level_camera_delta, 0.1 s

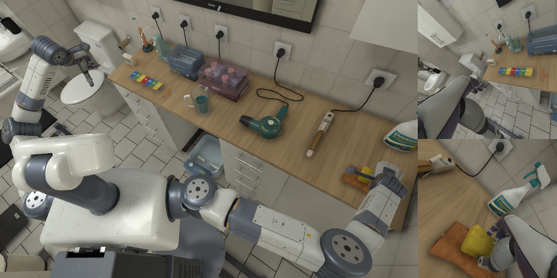R 537 858 294, 20 98 3, 60 -14 79, 27, tips 15 18 125, 15 76 125, 7 44 72, -9 40 64, -21 39 58. L -576 567 706, 0 100 0, 21 0 -98, 96, tips 15 12 123, 21 -106 124, 4 -106 125, -13 -107 122, -28 -104 102. Base. Camera 1756, -11 85 51, 99 13 0

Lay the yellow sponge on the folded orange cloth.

R500515500500500500485t500505500i500496499m500500500r500500499l500500500 L500500500 B500500500
